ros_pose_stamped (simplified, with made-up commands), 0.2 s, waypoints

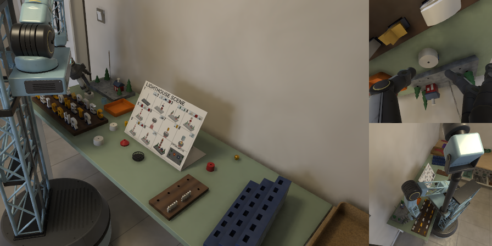R 221 485 72, 45 13 -88, -8 99 11, 70, tips 0 -48 176, 30 125 157, 0 46 178, -30 123 158. Base. Camera 331 -1312 951, 24 81 -54, 97 -24 8
pose: {position: {x: 0.2211, y: 0.4852, z: 0.0720}, orientation: {x: -0.025, y: 0.970, z: 0.062, w: 0.233}}
gripper: {position: 0.0702}
thumb: {thumb_x: 0.0000, thumb_y: -0.0478, thumb_z: 0.1755}
index: {index_x: 0.0303, index_y: 0.1247, index_z: 0.1567}
middle: {middle_x: 0.0000, middle_y: 0.0458, middle_z: 0.1782}
ring: {ring_x: -0.0303, ring_y: 0.1233, ring_z: 0.1583}
base: {forward: 0.0000, left: 0.0000, turn_left: 0.000}

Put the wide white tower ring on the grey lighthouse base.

pose: {position: {x: 0.2208, y: 0.4848, z: 0.0689}, orientation: {x: -0.025, y: 0.970, z: 0.061, w: 0.233}}
gripper: {position: 0.0706}
thumb: {thumb_x: 0.0000, thumb_y: -0.0477, thumb_z: 0.1755}
index: {index_x: 0.0303, index_y: 0.1242, index_z: 0.1572}
middle: {middle_x: 0.0000, middle_y: 0.0461, middle_z: 0.1782}
ring: {ring_x: -0.0303, ring_y: 0.1251, ring_z: 0.1571}
